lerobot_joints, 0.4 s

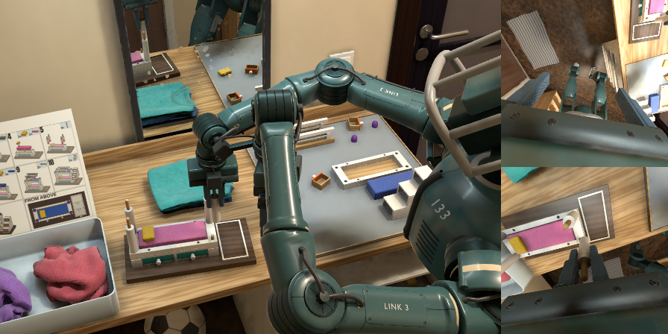R joints 98 21 -107 62 -77 81 108, 587 -150 184, 0 0 -100, -94 -35 0, 19. L joints 111 26 -72 93 -68 115 -106, 406 96 435, 0 0 -100, 0 -100 0, 110. Torso joints 407. Base. Camera 272 872 1205, 17 -74 -65, -98 -21 -1
{"right_j1.pos": 97.7, "right_j2.pos": 20.9, "right_j3.pos": -107.3, "right_j4.pos": 62.0, "right_j5.pos": -76.6, "right_j6.pos": 80.8, "right_j7.pos": 108.3, "right_grip.pos": 17, "left_j1.pos": 111.1, "left_j2.pos": 26.3, "left_j3.pos": -72.3, "left_j4.pos": 92.8, "left_j5.pos": -67.9, "left_j6.pos": 114.8, "left_j7.pos": -105.6, "left_grip.pos": 100, "t1.pos": 406.9, "forward.pos": 0.0, "left.pos": 0.0, "turn_left.pos": 0.0}

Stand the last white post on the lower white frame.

{"right_j1.pos": 95.0, "right_j2.pos": 16.9, "right_j3.pos": -107.3, "right_j4.pos": 57.2, "right_j5.pos": -77.3, "right_j6.pos": 79.5, "right_j7.pos": 106.1, "right_grip.pos": 8, "left_j1.pos": 111.0, "left_j2.pos": 26.4, "left_j3.pos": -72.3, "left_j4.pos": 92.8, "left_j5.pos": -67.9, "left_j6.pos": 114.7, "left_j7.pos": -105.6, "left_grip.pos": 100, "t1.pos": 407.0, "forward.pos": 0.1, "left.pos": 0.1, "turn_left.pos": 0.0}
